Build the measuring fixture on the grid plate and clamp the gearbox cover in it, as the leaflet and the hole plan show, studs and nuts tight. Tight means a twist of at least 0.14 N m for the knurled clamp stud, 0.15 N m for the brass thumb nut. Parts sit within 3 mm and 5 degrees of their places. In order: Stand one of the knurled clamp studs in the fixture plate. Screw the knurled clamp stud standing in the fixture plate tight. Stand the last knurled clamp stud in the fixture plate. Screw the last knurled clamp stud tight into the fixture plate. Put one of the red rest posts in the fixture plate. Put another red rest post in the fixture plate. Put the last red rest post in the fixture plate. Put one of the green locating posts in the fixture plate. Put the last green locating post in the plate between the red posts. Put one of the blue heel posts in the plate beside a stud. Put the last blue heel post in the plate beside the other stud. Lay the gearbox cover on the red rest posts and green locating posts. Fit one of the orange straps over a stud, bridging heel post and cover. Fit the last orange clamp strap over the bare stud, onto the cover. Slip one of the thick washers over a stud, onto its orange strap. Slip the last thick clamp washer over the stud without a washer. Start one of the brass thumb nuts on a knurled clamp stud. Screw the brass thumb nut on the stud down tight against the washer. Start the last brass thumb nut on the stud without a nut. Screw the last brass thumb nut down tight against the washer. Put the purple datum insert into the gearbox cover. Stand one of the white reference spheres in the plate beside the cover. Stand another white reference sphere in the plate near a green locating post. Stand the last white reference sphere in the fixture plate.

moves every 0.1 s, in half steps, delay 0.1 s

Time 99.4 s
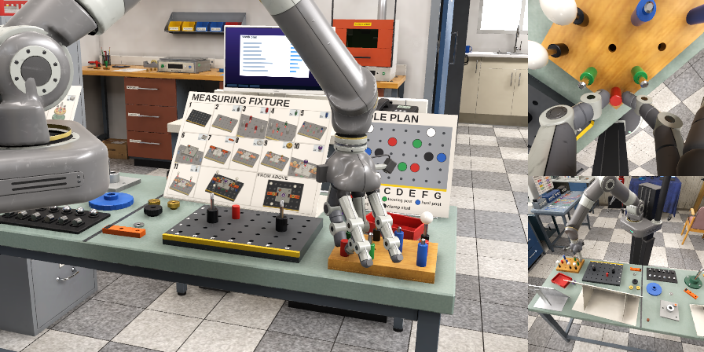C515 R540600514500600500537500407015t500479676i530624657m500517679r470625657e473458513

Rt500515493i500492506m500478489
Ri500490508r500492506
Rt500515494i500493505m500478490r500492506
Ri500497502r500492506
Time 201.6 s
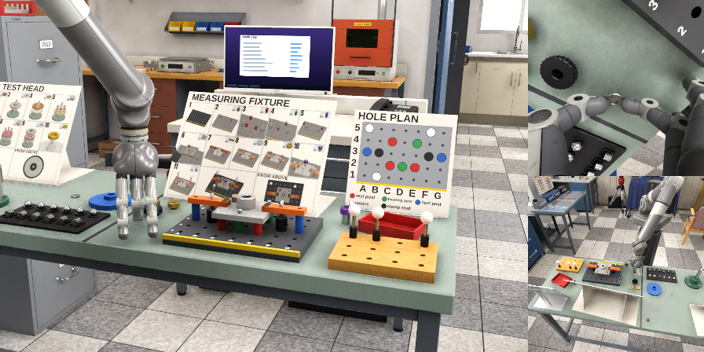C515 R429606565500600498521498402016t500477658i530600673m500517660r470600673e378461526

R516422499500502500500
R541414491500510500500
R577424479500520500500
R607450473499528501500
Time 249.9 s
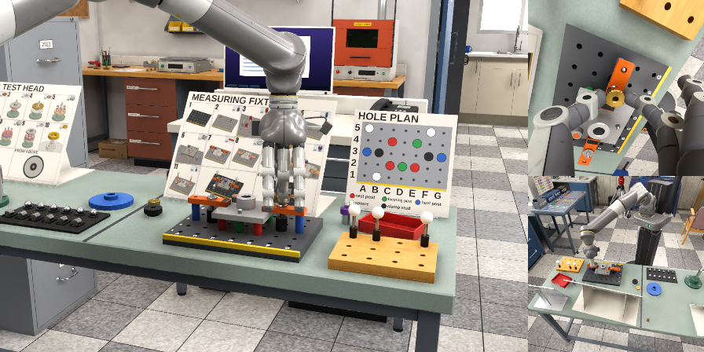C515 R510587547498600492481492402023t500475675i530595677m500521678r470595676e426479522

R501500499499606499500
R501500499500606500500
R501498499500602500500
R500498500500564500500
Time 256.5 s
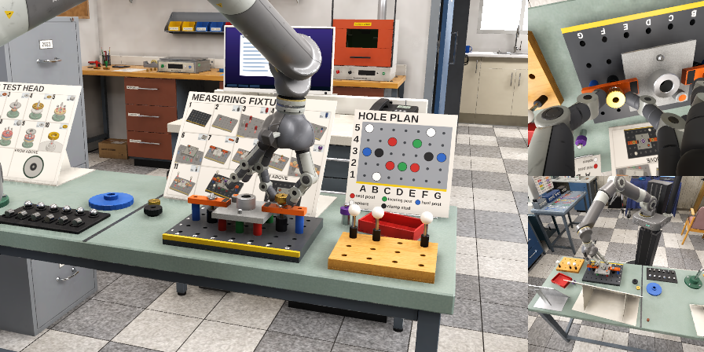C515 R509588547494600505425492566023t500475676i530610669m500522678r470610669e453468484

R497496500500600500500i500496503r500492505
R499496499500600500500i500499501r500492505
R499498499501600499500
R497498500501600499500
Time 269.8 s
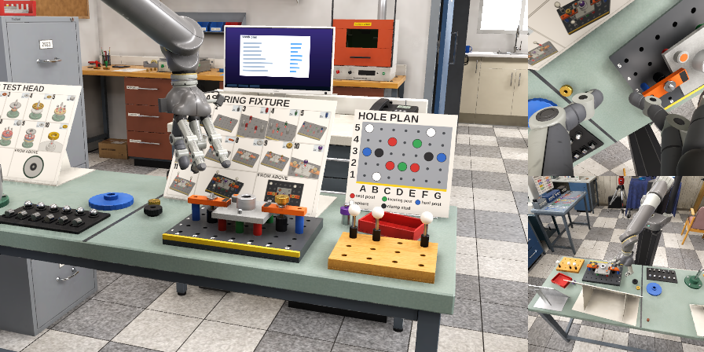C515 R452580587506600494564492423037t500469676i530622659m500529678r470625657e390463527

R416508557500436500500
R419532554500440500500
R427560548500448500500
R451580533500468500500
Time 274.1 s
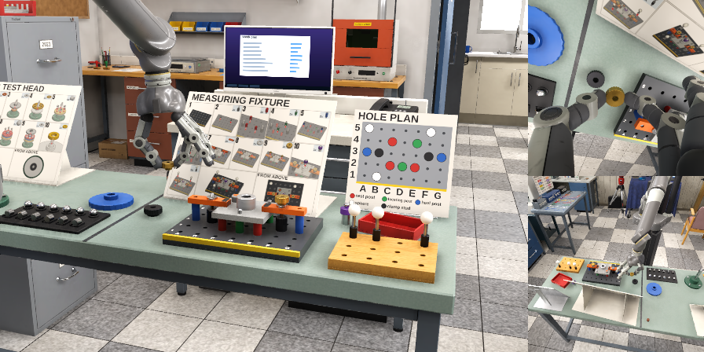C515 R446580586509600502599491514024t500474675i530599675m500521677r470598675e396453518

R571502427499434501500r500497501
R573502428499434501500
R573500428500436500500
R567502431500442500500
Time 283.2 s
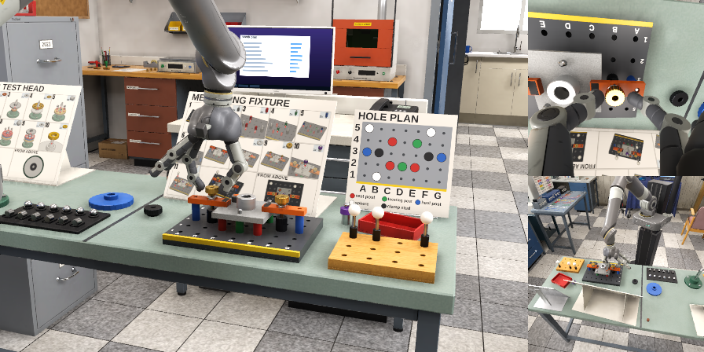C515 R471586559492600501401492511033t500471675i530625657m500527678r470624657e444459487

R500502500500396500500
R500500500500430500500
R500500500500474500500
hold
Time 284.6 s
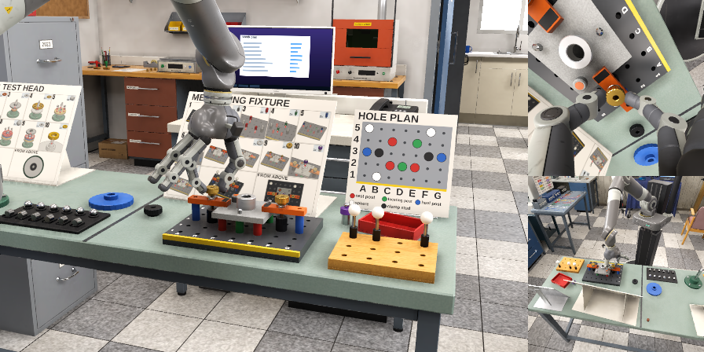C515 R472586559492600496413492451024t500475676i530619662m500522678r470620661e446461487

R500500500500532500500i500492506r500492506
R499500499500558500500i500492505r500492505
R499500499499584501500i500492505m500477491r500492505
R499500499499600501500i500492505r500492505
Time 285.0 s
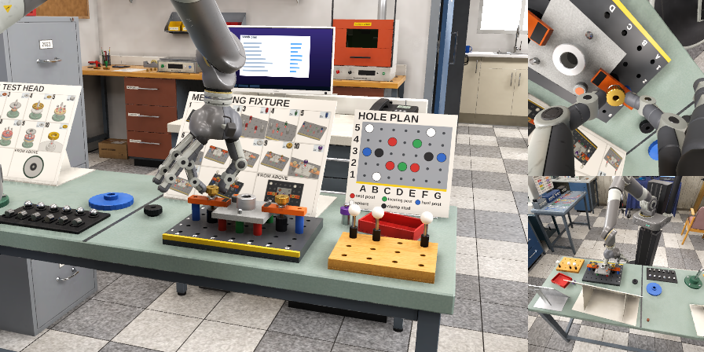C515 R472586559492600499402492481023t500475676i530609669m500522678r470610668e445460487

R499500499500604500500i500492505r500492505
R499500499500606500500i500492504r500492505
R496500498500606500500r500491504
R496500498500606500500
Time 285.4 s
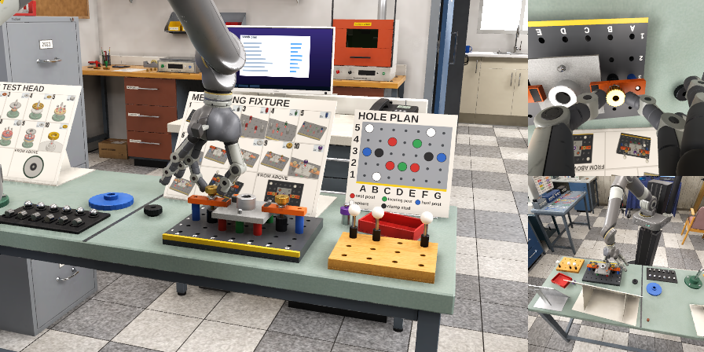C515 R472586559493600505419492557023t500475676i530599674m500522678r470601674e439455489

R496500498500604500500i500496502r500495502
R496500498500604500500
R497500500500606500500
R496500501500604500500
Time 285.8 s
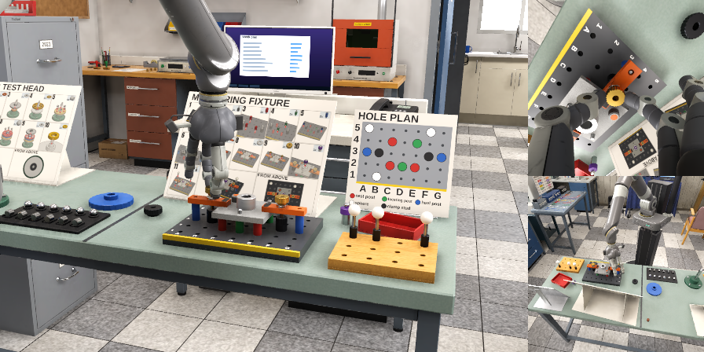C515 R471587559499600508486492599023t500475676i530595676m500522678r470594676e431451494

R496500501500604500500
R496502501500606500500
R496500501500604500500
R496500504500604500500
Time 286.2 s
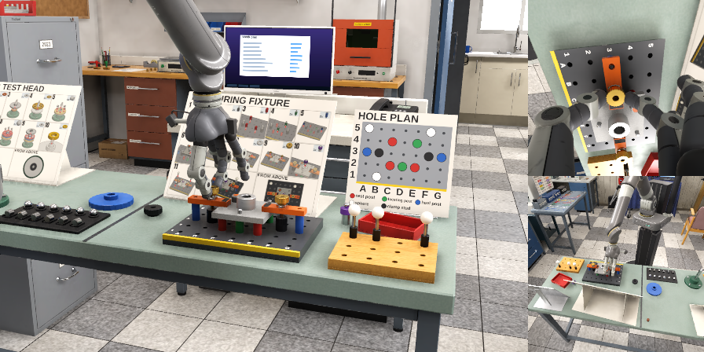C515 R471587559505600507561492578023t500475676i530594677m500522678r470594676e421449502

R496502504500606500500
R497500503500608497500
R498502504499610499500
R498502504500610500500
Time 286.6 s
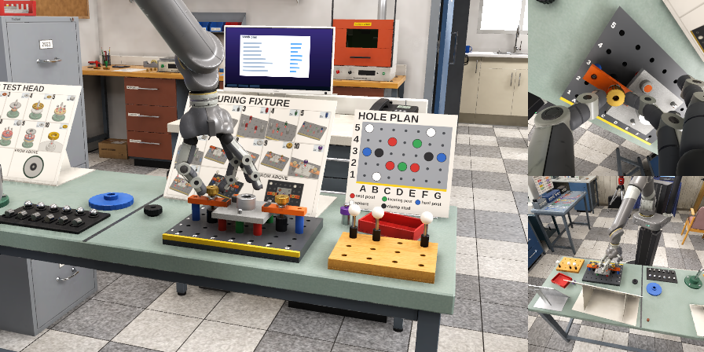C515 R471587559509600501599491508023t500475676i530594677m500522678r470594676e411452511

R498500504500612500500
R498500504499610499500
R501500504499610499500
R500500503500610500500
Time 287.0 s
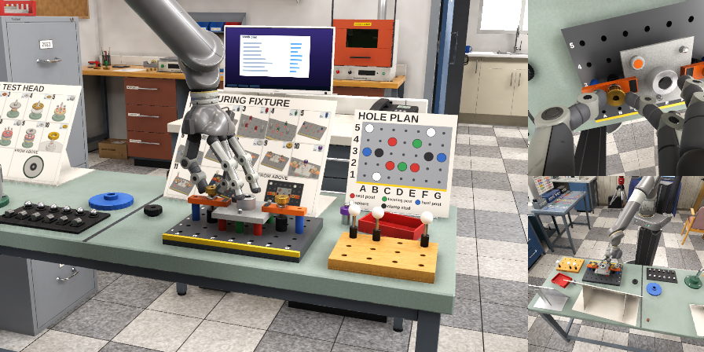C515 R471587560506600494571491430023t500475676i530594677m500522678r470594676e403458520

R500500503500610500500
R501502501499610499500
R501502501499610499500
R501502501500610500500
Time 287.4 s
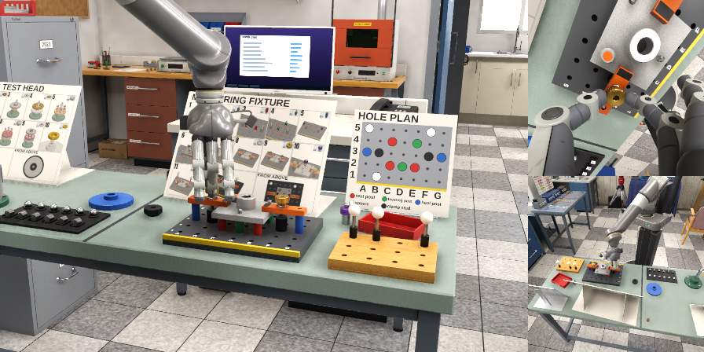C515 R472587560500600491494491401023t500475676i530594677m500522678r470594676e398465526

R503502500500610500500
R501500499500608500500
R500500500500580500500
R500500500500536500500
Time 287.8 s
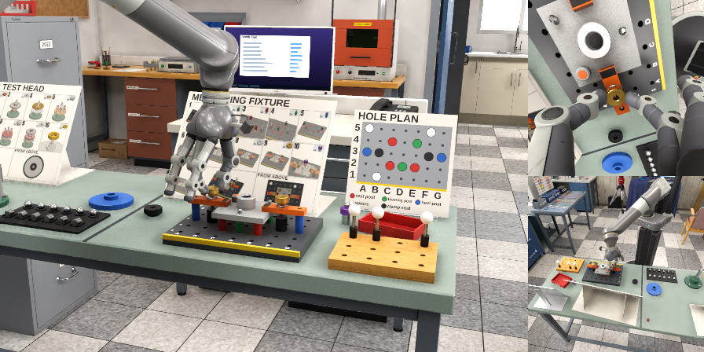C515 R472587559493600494424491436023t500475676i530594677m500522678r470594676e396471531

R500500500
hold
Rt500514495m500478491
Rt500507498m500489497
R500500500500498500500t500499500m500500501
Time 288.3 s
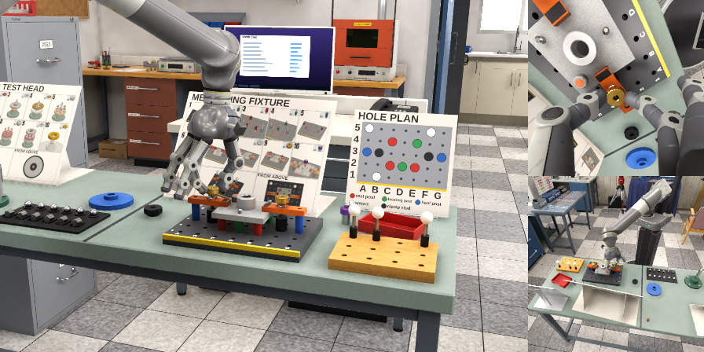C515 R472587559493600495419491442023t500475676i530594677m500522678r470594676e395471531

R500500500500496500500t500498500m500501500
R500500500500496500500t500497500m500502500
R501502499500482500500t500497500m500503499
R500500497500460500500
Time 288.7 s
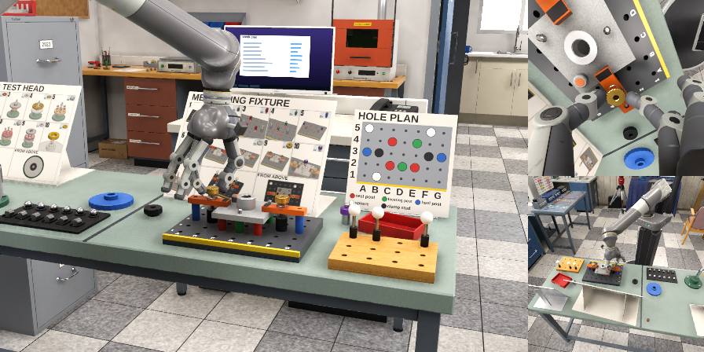C515 R472587559493600495421491439029t500472676i530594677m500525678r470594676e396471530

R499500499500430500500t500499500
R500500500500404500500i500513493r500513494
R500500500500390500500i500518490m500501500r500517491
R500498500500386500500i500523486r500520488
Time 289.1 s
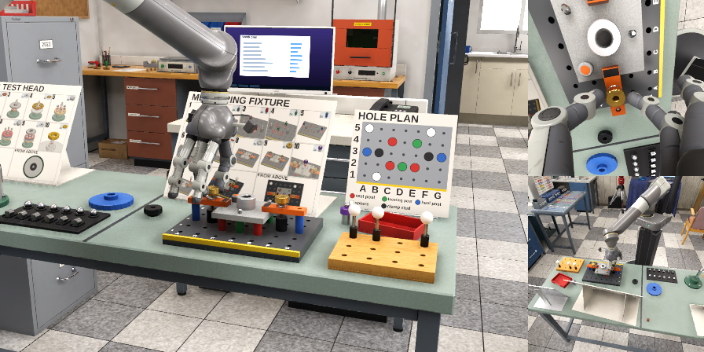C515 R472587559497600492469491405032t500471676i530600674m500526678r470601674e398466527

R499500499500386500500i500516489r500516489
R499500499500386500500i500512491r500514490
R500500500500386500500r500509493
R499498499500386500500
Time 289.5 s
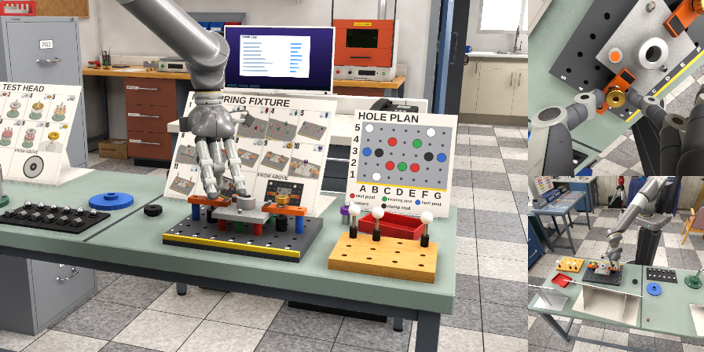C515 R472587560505600493554491416033t500471676i530619662m500527678r470621660e403458520

R499498499500386500500i500505496r500502498
R499498499500386500500
R499500499500388500500r500501499
R500500500500390500500i500501499
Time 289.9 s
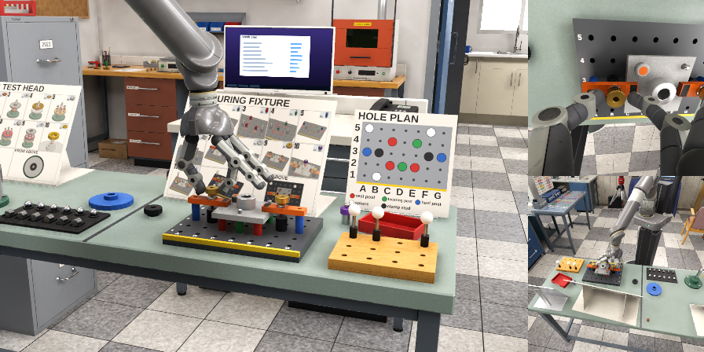C515 R471587560509600499599491489033t500471676i530624658m500527678r470624658e410452511

R500500497501392501500
R501498499500392503500
R501498499500392500500
R501500499500396500500
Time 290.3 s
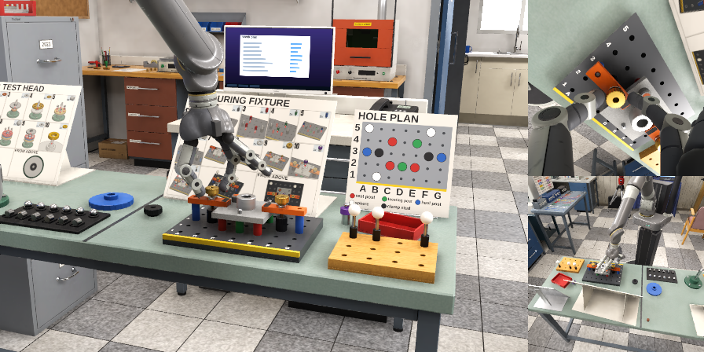C515 R471587560507600506574491567033t500471676i530625657m500527678r470625657e420449502

R501500499500398500500
R503500500500396503500
R503502500500396503500
R503502500500398500500t500499500
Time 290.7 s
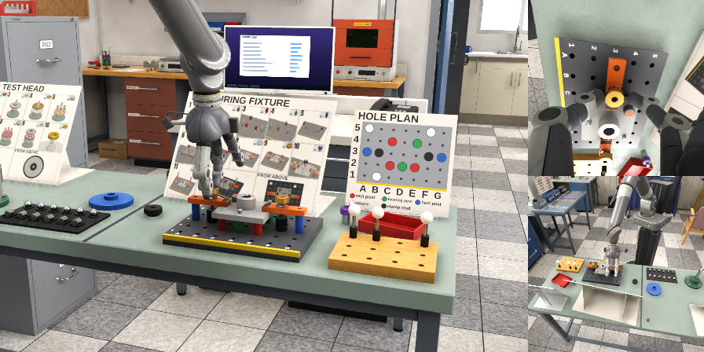C515 R471587560501600508503492600033t500471676i530625657m500527678r470625657e431451494

R500500500500398500500
R499500499500396500500
R501500499501396501500
R501500499499396501500
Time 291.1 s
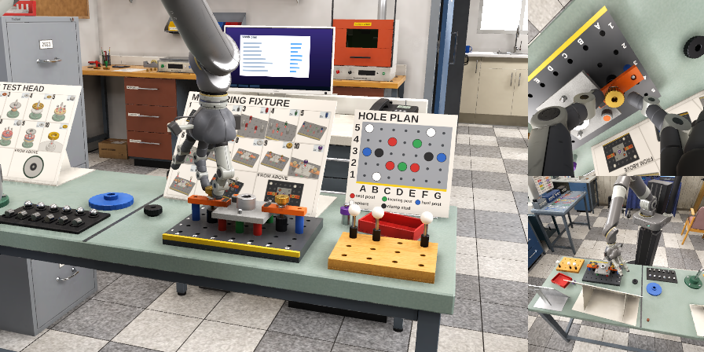C515 R471587559495600507431492572034t500470676i530625657m500527678r470625657e440455488

R500500500499396501500
R499500501500396500500
R501500501500396500500
R500502500500410500500e534532484
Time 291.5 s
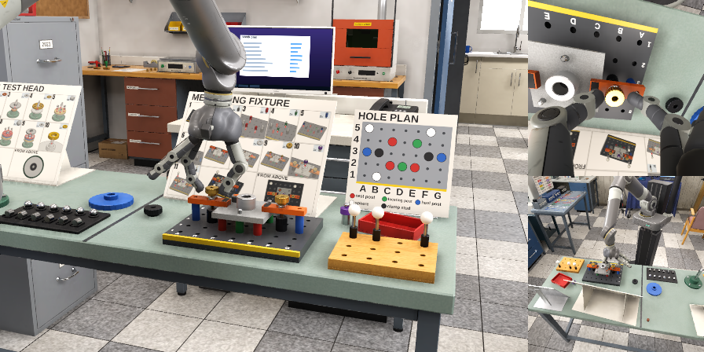C515 R471587559491600500400491499034t500470676i530625657m500527678r470625657e446460487

R501500501500450500500
hold
hold
hold
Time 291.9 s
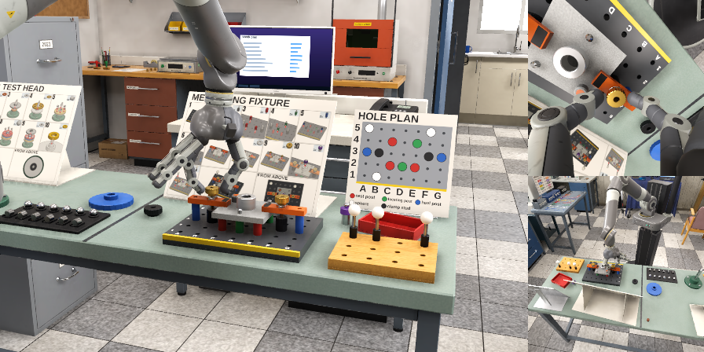C515 R472587559492600497406491468034t500470676i530625657m500527678r470625657e449463484

hold
Rt500502500m500499500
Rt500506500m500495500
hold
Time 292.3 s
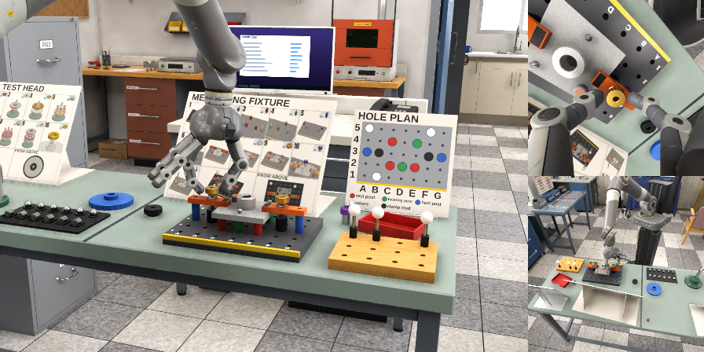C515 R472587559492600497406491468033t500471676i530625657m500527678r470625657e449463485

Rt500505500m500495500
Rt500502499m500498499
Rt500507497i500496503m500489496r500496503
Rt500513495i500493506m500481493r500493506
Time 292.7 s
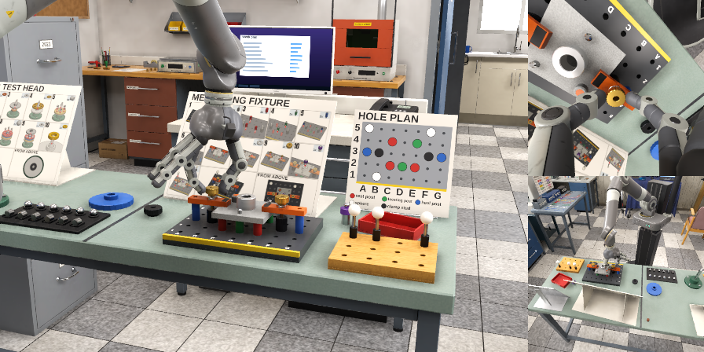C515 R472587559492600497406491468026t500474676i530624658m500523678r470624658e449463485

Rt500516494i500493506m500477491r500493506
Ri500492506r500492506
R499500499500518500500i500492506r500492506
R497500500500542500500i500492506r500492506
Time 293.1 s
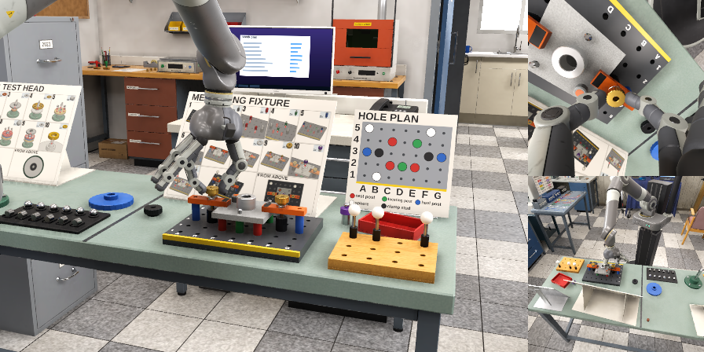C515 R472587559492600498404491473024t500475675i530614665m500522677r470614665e449463485

R497500500500570500500i500492505r500492505e481482509
R497500500500592500500i500492505r500492505
R497500500500602500500i500492505r500492505
R497500500501604501500i500492505r500492505
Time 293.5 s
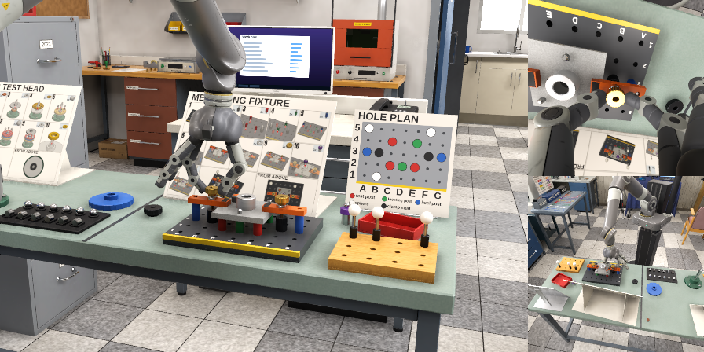C515 R471587559492600503407492537024t500475675i530605671m500522677r470605671e444458486

R499500501501606501500
R499498501500606500500
R499500501500604500500
R499500501500604500500
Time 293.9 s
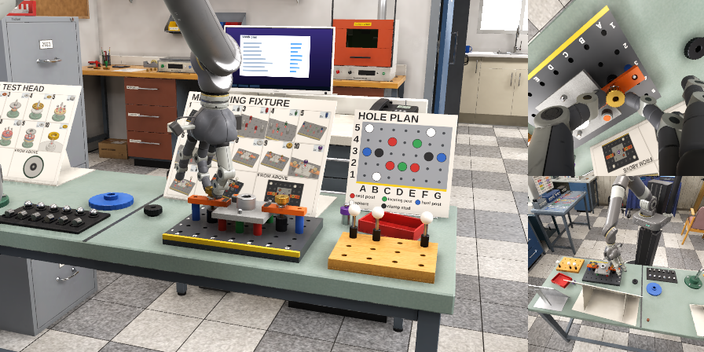C515 R471587559497600508463491592024t500475675i530599675m500522677r470599675e437453489

R499498501500604500500
R497500503500604500500
R497500503500604500500
R499498501500604500500
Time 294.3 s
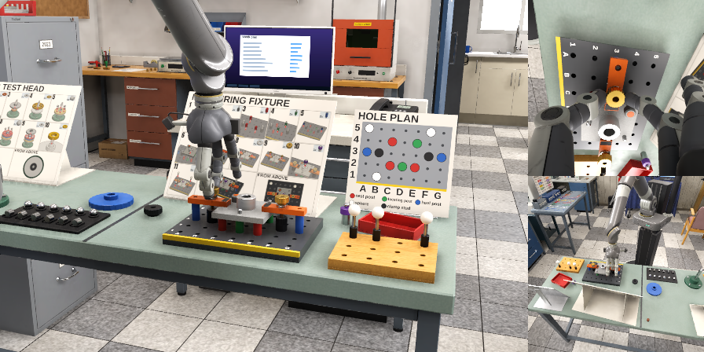C515 R471587559503600508541492591024t500475675i530599675m500522677r470599675e428450496

R499500501500604497500e444496545
R499500501499606499500
R500500503500608500500
R500500503500610500500
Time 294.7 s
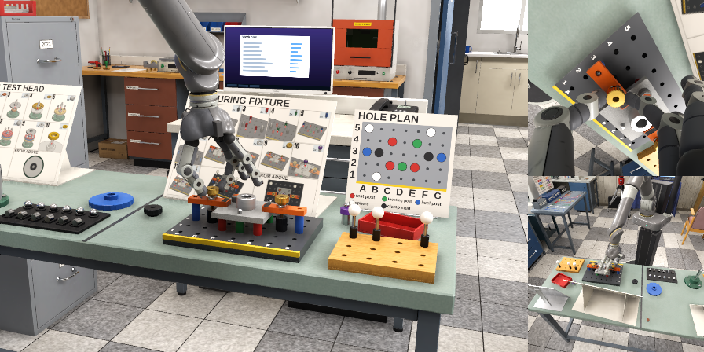C515 R471587560508600503594492532024t500475675i530599675m500522677r470599675e417450505

R500500503499610499500
R500500503499610499500
R499500501499610499500
R500500503499610499500
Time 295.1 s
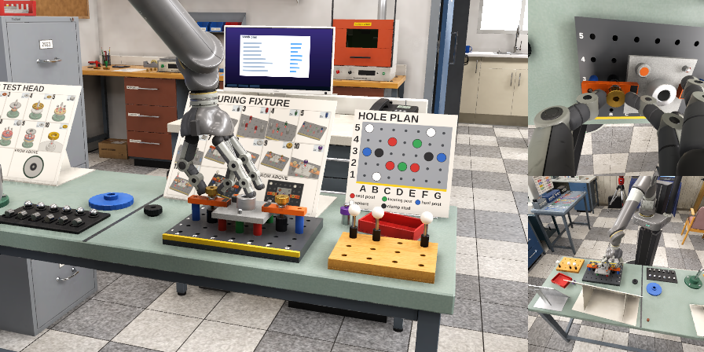C515 R472587560507600495586492450024t500475675i530599675m500522677r470599675e408455515

R501500501500610500500
R501500501501610499500
R501500501499608499500
R500500500499608499500
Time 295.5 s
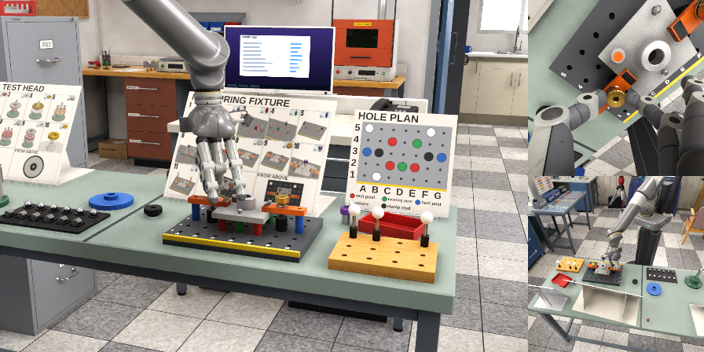C515 R472587560501600491520491402024t500475675i530599675m500522677r470599675e402461522

R500500500500610500500
R500500500500610500500
R500500500500608500500
R500500500500608500500
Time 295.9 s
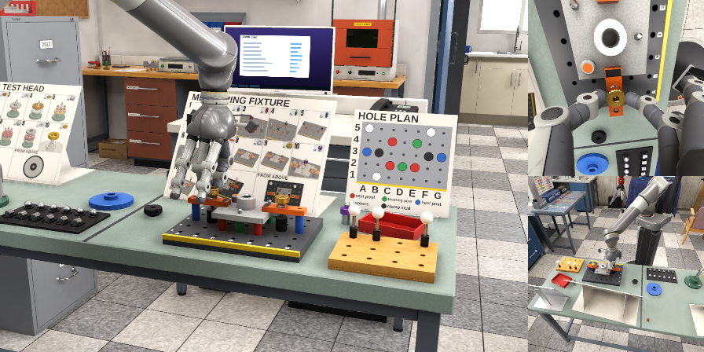C515 R472587559495600493440491420024t500475675i530599675m500522677r470599675e399468528

R500500500500598500500
R500500500500558500500
R500500500500518500500
hold
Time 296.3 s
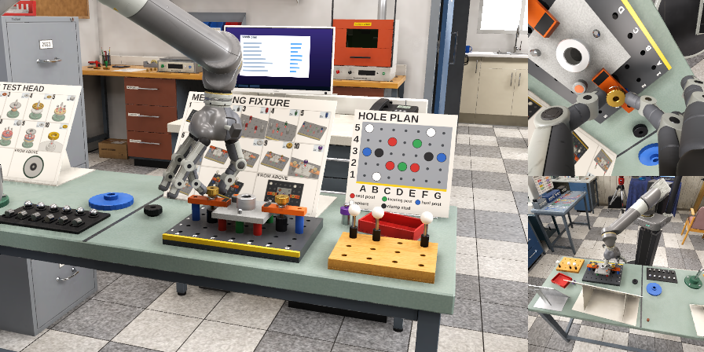C515 R472587559492600496410491456024t500475675i530599675m500522677r470599675e397471530

hold
Rt500511497m500484495
R499500499500498500500t500503499m500495499
R499500499500496500500t500499500m500501500
R499500501500492500500t500498500m500502500
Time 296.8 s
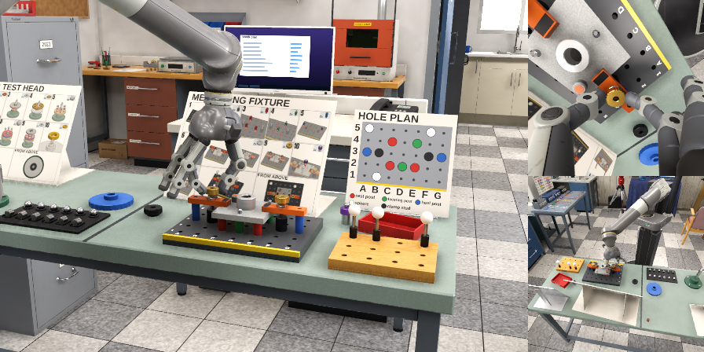C515 R472587559492600496411491455026t500474676i530599675m500523678r470599675e397471530

R500500500500472500500t500498500m500503500
R500500500500448500500
R501500499500422500500t500499500
R500500500500402500500i500506497m500501500r500506497
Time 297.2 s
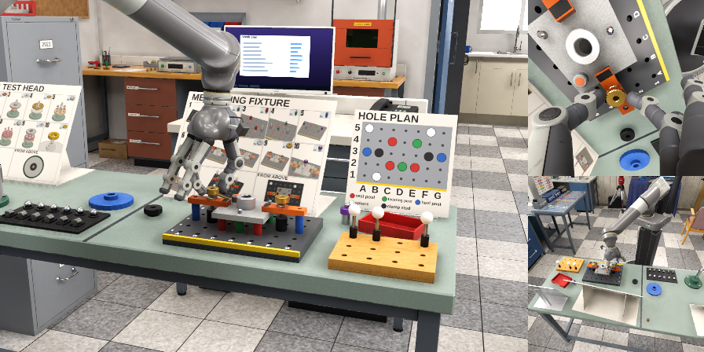C515 R472587559494600494435491425031t500472676i530599675m500526678r470599675e398468528

R500498500500392500500t500499500i500511494m500501500r500511494
R500500500500390500500i500513492m500501500r500513492
R500500500500390500500t500499500i500509493m500501500r500514490
R499500499500390500500i500507495m500501500r500511492
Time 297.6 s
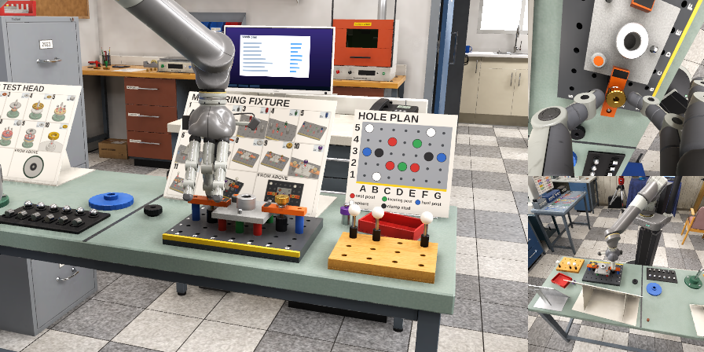C515 R472587560501600491512491401032t500471676i530611668m500527678r470613667e402462523

R499498499500392500500t500499500i500508493r500510492
R497498500500392500500i500511491
R499500499500392500500i500505495r500505496
R499500499500392500500r500504496
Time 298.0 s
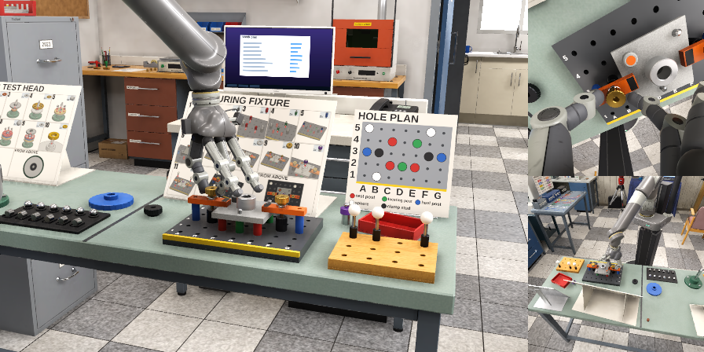C515 R472587560507600495582491444034t500470676i530618663m500527678r470622660e407456516

R501498499500392500500i500505496
R501498499501390501500r500503497
R500500500501392501500i500505496r500505496
R499500499500392500500i500505496r500503497
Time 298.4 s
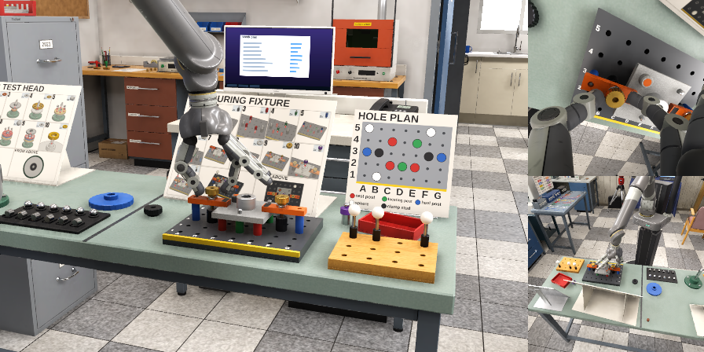C515 R471587560509600502597491524034t500470676i530622660m500527678r470622659e415451507

R499498499500394500500r500503497
R500500497500396500500r500501499
R503500497500396503500i500503497
R503500500500396503500
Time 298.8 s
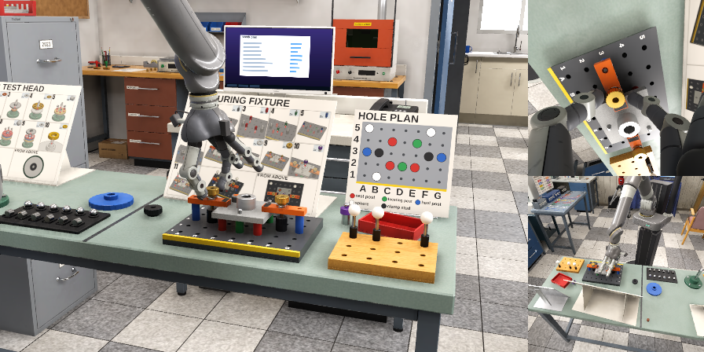C515 R471587560505600507548491587034t500470676i530623659m500527678r470625657e425450498

R503500500500398500500
R501500499500398500500
R500500500501396501500
R501500501501396501500
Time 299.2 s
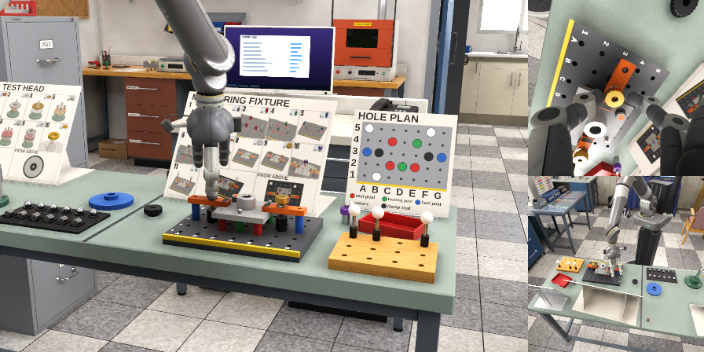C515 R471587560498600509471491595034t500470676i530622659m500527678r470625657e435452491

R500502500499396501500
R500500500500398500500
R500500500500398500500
R503500500500396500500
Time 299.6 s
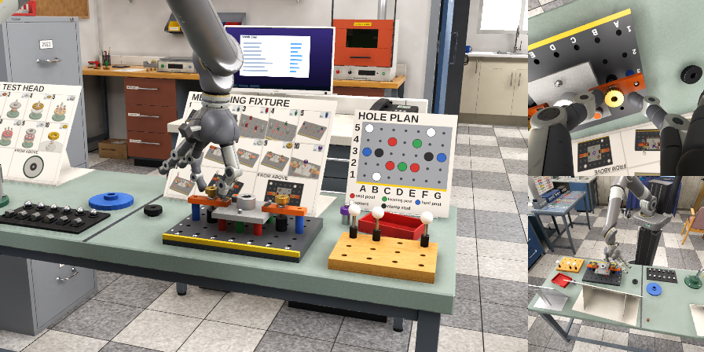C515 R471587559493600504411491545034t500470676i530622659m500527678r470625657e443457487

R501500501500396500500
R500500503500396500500
R499500501500414500500
R499502501500454500500
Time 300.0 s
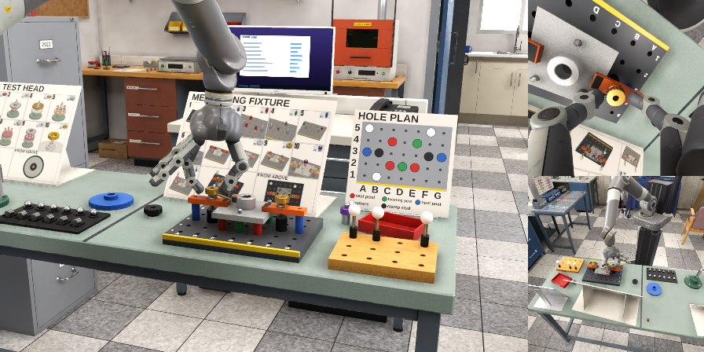C515 R472587559491600498404491472034t500470676i530622659m500527678r470625657e448462486

hold
hold
hold
Rt500505500i500502498m500495500
hold
